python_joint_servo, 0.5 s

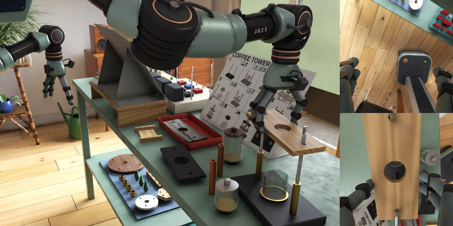R joints 11 58 76 57 -93 -158, 439 -601 212, 0 1 -100, -83 56 0, 73, tips 0 -46 145, 12 44 147, -12 44 146. L joints -4 0 110 0 -106 90, 391 237 114, 0 0 -100, 0 -100 0, 126, tips 0 75 145, 12 -74 147, -12 -74 147. Torso joints 861. Base. Camera -304 -888 525, 72 60 -36, 64 -77 0
right.servo_j([0.190, 1.010, 1.319, 0.990, -1.620, -2.765])
right.gripper.move(0.073)
right.move_thumb(0.000, -0.046, 0.145)
right.move_index(0.012, 0.044, 0.147)
right.move_middle(-0.012, 0.044, 0.146)
left.servo_j([-0.071, 0.005, 1.928, 0.004, -1.858, 1.572])
left.gripper.move(0.126)
left.move_thumb(0.000, 0.075, 0.145)
left.move_index(0.012, -0.074, 0.147)
left.move_middle(-0.012, -0.074, 0.147)
torso.move(0.861)
base.move(0.000, 0.000, 0.000)

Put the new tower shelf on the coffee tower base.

right.servo_j([0.196, 0.958, 1.269, 0.932, -1.585, -2.795])
right.gripper.move(0.058)
right.move_thumb(0.000, -0.005, 0.135)
right.move_index(0.012, 0.010, 0.140)
right.move_middle(-0.012, 0.010, 0.139)
left.servo_j([-0.073, 0.006, 1.930, 0.005, -1.857, 1.573])
